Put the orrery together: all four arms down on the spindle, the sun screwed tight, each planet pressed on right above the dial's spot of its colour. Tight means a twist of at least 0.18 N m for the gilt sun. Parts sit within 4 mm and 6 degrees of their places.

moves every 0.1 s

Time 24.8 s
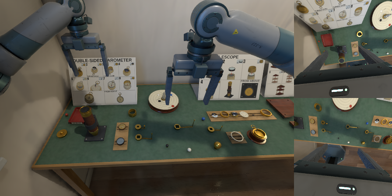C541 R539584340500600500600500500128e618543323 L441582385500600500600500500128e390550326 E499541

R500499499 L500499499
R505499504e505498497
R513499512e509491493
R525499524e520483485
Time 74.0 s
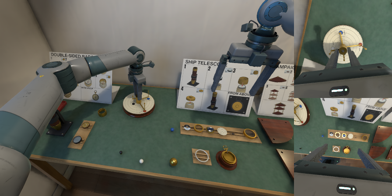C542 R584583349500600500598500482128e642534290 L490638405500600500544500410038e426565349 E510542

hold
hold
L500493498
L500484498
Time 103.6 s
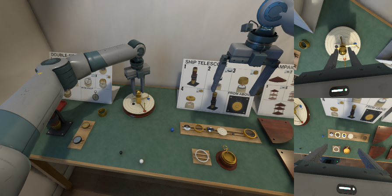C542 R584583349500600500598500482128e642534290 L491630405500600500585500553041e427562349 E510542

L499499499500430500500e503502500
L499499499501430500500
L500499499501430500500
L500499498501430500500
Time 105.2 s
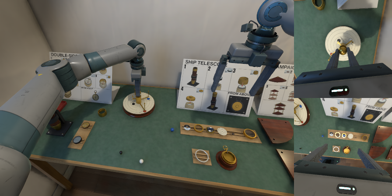C542 R584583349500600500598500482128e642534290 L491630405500600500515500599032e426563349 E510542

L499499499500570500500e503497501
L499499499500571500500
L499499500500571500500
L499499500500571500500
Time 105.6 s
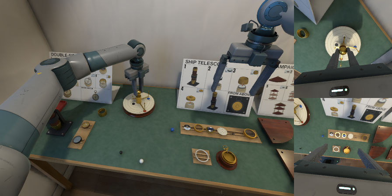C542 R584583349500600500598500482128e642534290 L491630405500600500580500560032e426562349 E510542

L500499500500570500500e506497502
L500499500500570500500
L500499500500570500500
L500499500500571500500
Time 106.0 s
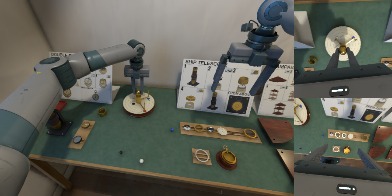C542 R584582349500600500598500482128e642534290 L491630405500600500600500496032e426561349 E510542

L500499500500571500500e505498501
L501499500500571500500
L501499500500570500500
L501499500500570499500e504497501
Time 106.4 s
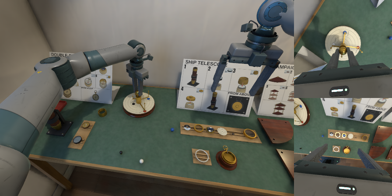C542 R584583349500600500598500482128e642534290 L490631405499600499561500420032e426561349 E510542

L501499500500571499500
L501499500500571499500
L501499499500571499500
L501499499500570499500e503498501
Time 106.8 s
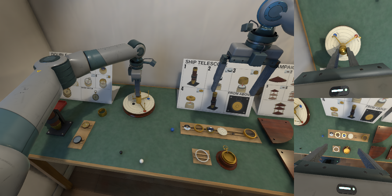C542 R584583349500600500598500482128e642534290 L490630405499600500487500401032e426560349 E510542

L501499499500570499500
L501499499500571499500
L501499498500571500500
L501499498500571500500
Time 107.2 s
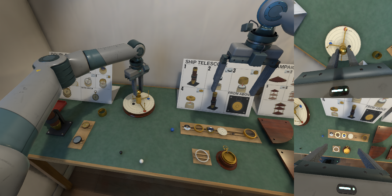C542 R584583349500600500598500482128e642534290 L490630405500600500421500439032e426560349 E510542

L501499498500571500500e503499500
L501499498500571500500
L501499498500570500500
L500498498500570500500
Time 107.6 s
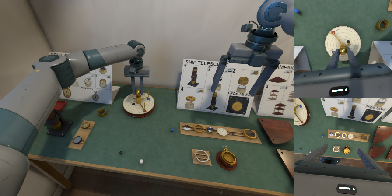C542 R584583349500600500598500482128e642534289 L491631405500600500401500512032e426560349 E510542

L500498498499567500500e504499500
L500498498500549500500
L500498498500528500500
hold
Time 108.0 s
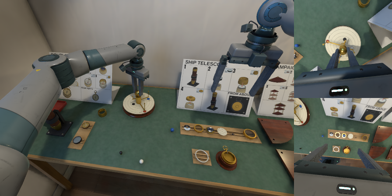C542 R584583349500600500598500482128e642534289 L491631405500600500423500564032e426559349 E510542

hold
hold
hold
L500498498500477500514
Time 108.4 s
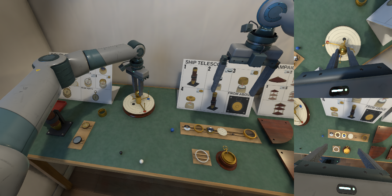C542 R584583349500600500598500482128e642534289 L491631405500600500427500568032e426559349 E510542

L499498498500454500509
L499498498500435500500e506501502
L499499499500427500500
L499500500500425500500
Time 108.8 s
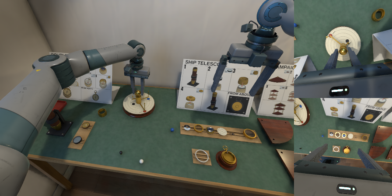C542 R584583349500600500598500482128e642534290 L491631405500600500401500517041e426559349 E510542

L500499499500425500500e505501501
L499499499500425500500
L499499499500425500500
L499499499500424500500
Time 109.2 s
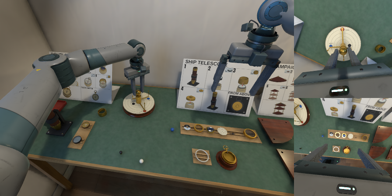C542 R584583349500600500598500482128e642534290 L491630405500600500415500447041e426559349 E510542

L499499499500424500500e505503501
L500499499500424500500
L500499499500425500500
L500499499500425500500e505501501
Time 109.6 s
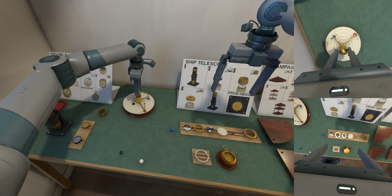C542 R584583349500600500598500482128e642534290 L491630405500600500483500401041e426560349 E510542

L499499499500425500500
L499499499500424500500
L499499498500424500500
L499499498500424500500e504502501
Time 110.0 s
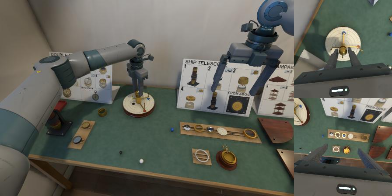C542 R584583349500600500598500482128e642534290 L491630405500600500570500428041e426561349 E510542

L499499499500425500500
L499499499500425500500
L500499499500425500500
L500499499500424500500e504503500
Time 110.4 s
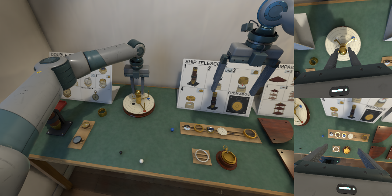C542 R584583349500600500598500482128e642534290 L490630405500600500600500493041e426561349 E510542

L500499499500424500500
L500499499500424500500
L500499498500425500500
L499499498500425500500e503504500
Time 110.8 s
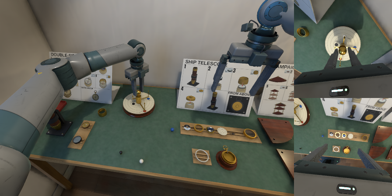C542 R584583349500600500598500482128e642534290 L491630405500600500564500577041e426563349 E510542

L499499499500425500500
L499499499501425500500
L499499499501428500500e502502500
L500499499500448500500
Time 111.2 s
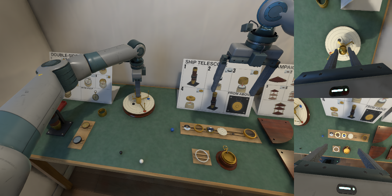C542 R584583349500600500598500482128e642534290 L491630405500600500487500599041e426564349 E510542

L499499499500470500500
L500499499
hold
hold
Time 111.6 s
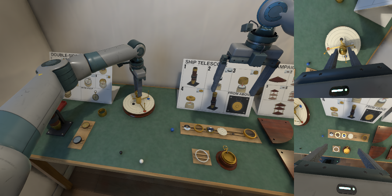C542 R584583349500600500598500482128e642534290 L491630405500600500462500593041e426563349 E510542

hold
L499499499500523500460
L500499499500546500500
L500499499500565499500
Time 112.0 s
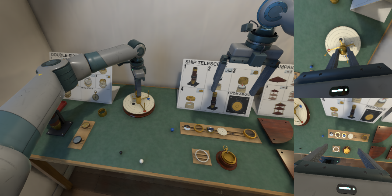C542 R584583349500600500598500482128e642534290 L491630405500600500480500598032e426563349 E510542

L499499499500572499500e503499501
L499499499500575499500
L499499500500575500500
L499499500500576500500e504496501
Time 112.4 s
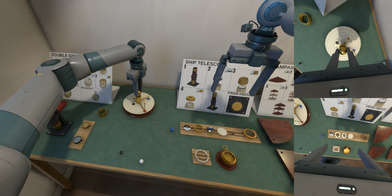C542 R584583349500600500598500482128e642534290 L491631405500600500557500582032e426563349 E510542

L499499500500575500500
L499499500500576500500
L500499500501575500500e503496501
L500499500501576500500
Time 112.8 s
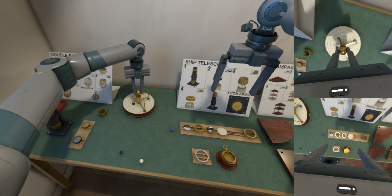C542 R584583349500600500598500482128e642534290 L491630405500600499597500523032e426562349 E510542

L500499500501575500500
L500499500500576500500
L501499500500576500500e504499500
L501498500500576499500
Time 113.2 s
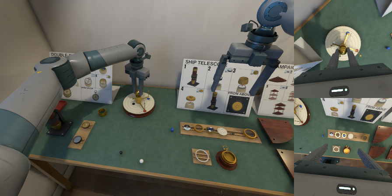C542 R584583349500600500598500482128e642534290 L490630405499600500576500435032e426561349 E510542

L501498500500575499500
L501498500500575499500e502497500
L501498500500576499500
L501498499500576499500
